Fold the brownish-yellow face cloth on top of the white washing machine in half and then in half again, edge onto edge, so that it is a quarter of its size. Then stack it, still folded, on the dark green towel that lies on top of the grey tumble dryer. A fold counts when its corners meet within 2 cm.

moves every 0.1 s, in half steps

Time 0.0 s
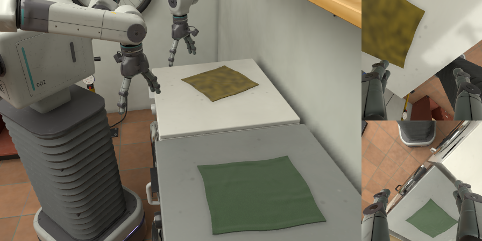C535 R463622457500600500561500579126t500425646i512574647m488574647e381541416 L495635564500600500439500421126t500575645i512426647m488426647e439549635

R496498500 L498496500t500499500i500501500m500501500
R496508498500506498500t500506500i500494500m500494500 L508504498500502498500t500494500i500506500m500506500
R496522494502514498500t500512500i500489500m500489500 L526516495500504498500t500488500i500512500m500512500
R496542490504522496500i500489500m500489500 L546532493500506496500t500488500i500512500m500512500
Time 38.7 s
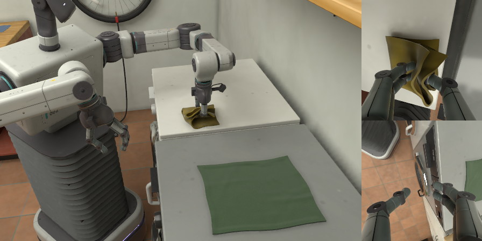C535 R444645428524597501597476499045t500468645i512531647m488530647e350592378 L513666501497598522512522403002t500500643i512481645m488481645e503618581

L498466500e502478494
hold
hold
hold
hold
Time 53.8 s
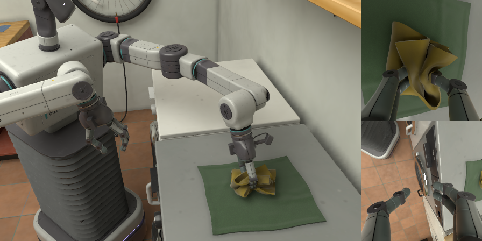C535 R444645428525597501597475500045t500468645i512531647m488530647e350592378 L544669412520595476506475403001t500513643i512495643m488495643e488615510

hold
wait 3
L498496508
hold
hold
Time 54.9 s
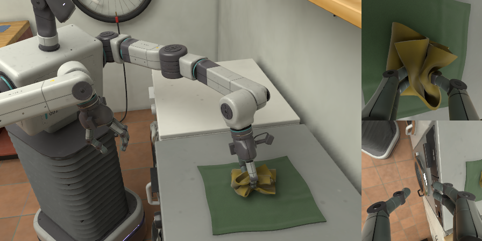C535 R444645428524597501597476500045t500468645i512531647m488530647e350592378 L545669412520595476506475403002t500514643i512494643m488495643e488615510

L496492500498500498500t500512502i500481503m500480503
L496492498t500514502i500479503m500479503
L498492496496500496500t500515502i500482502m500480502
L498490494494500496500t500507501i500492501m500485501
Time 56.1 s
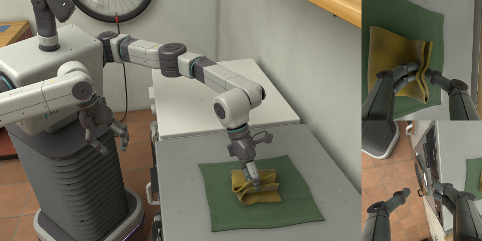C535 R444645428524597501597476500045t500468645i512531647m488530647e350592378 L545663403530589465503463407010t500512641i512486644m488485644e488613509

L497472482490500492500t500504503i500499502m500499502
L500462490494500494500
L496452500t500503502i500499501m500499501
L492444516
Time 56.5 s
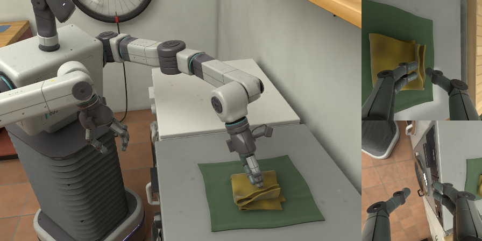C535 R444645428525597501597475500045t500468645i512531647m488530647e350592378 L545655401532587462502459409015t500516644i512485645m488484646e487611509

L489442530500500502500t500506502i500495501m500496501
L485444546506500508500t500511501i500489501m500490501
L480450559514500514500
L476454567518500515500
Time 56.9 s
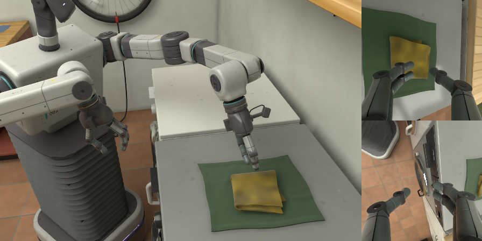C535 R444645428525597501597475500045t500468645i512531647m488530647e350592378 L542645410527591468504465406033t500526645i512476646m488475647e491605515

L472454575518500515500
L470456579519500517500
L472454579519500517500
L476462567516500516500
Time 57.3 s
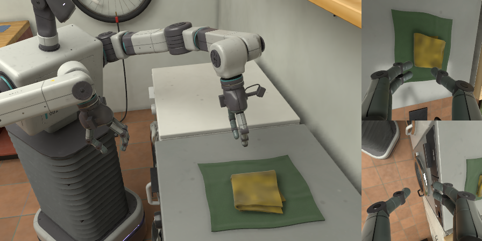C535 R444645428525597501597475500045t500468645i512531647m488530647e350592378 L537636426517596480507478403036t500527645i512474647m488474647e494599524

L480470553512500512500
L487482532
hold
hold
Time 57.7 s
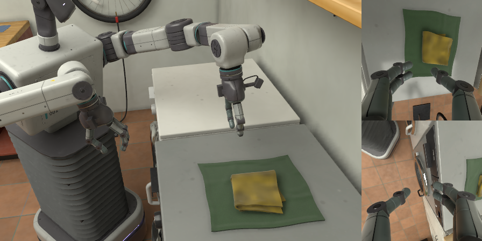C535 R444645428524597501597476500045t500468645i512531647m488530647e350592378 L535633431513598484508482402036t500527645i512474647m488474647e495597527

hold
hold
R498496502
L496494504
R498494502e508510498 Le500502490
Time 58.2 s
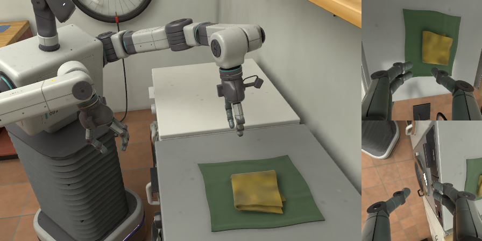C535 R444645428524597501597476500045t500468645i512531647m488530647e350592378 L535633431513598484508483402036t500527645i512474647m488474647e495597527

Re510518496 Le502510490
Re512524494 L498498502e506520488
Re512526494 Le508522488
Re514532494 Le510526488
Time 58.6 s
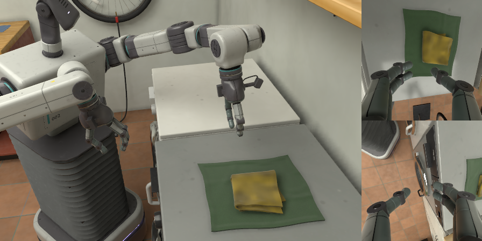C535 R444645428524597501597476500045t500468645i512531647m488530647e351596377 L535634431513598484508483402036t500527645i512474647m488474647e497600527

R498492502e516536492 L498492504e512528488
Re518538491 Le512530486
Re520540491 Le512530484
R498494504e522540491 Le512532484
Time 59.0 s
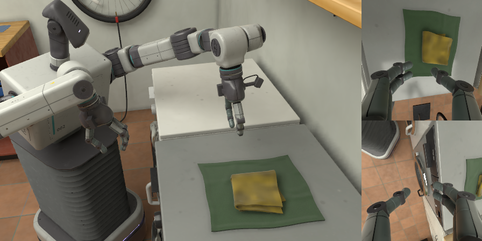C535 R444645428525597501597475500045t500468645i512531647m488530647e354604375 L535633431513598484508483402036t500527645i512474647m488474647e499605526

Re522540493 Le509534482
Re524542493 Le509536480
R498498502e526546491 L498498502e509540478
Re526542493 Le507536478
